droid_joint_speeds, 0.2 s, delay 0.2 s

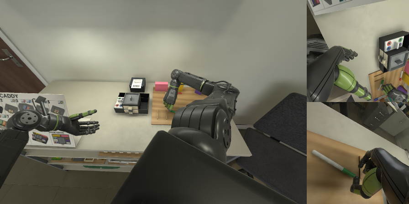R joints -34 66 29 78 103 -99 -122, 214 -543 42, 0 0 -100, -15 99 0, 12, tips 17 28 107, 17 66 108, 6 43 74, -10 41 66, -22 39 60. L joints 66 3 -67 66 92 -74 109, 464 -177 178, -46 -85 -24, -28 -12 95, 96, tips 15 12 123, 21 -106 124, 4 -106 125, -13 -107 122, -28 -104 102. Torso joints 452. Base. Head -58 47. Camera 64 -71 620, 36 -58 -73, -85 -53 0

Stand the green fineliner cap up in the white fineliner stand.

[0.24, -0.04, -0.32, -0.17, -0.06, 0.10, -0.11, 0.87, 0.000, 0.000, 0.000, 0.000, 0.000, 0.000, 0.000, 0.000, 0.000, 0.000, 0.000, 0.000, 0.000, 0.000, 0.000, 0.00, 0.00, 0.00, 0.00, 0.00, 0.00, 0.00, 0.00, 0.000, 0.000, 0.000, 0.000, 0.000, 0.000, 0.000, 0.000, 0.000, 0.000, 0.000, 0.000, 0.000, 0.000, 0.000, 0.000, 0.000, 0.000, 0.00, 0.00, 0.00]
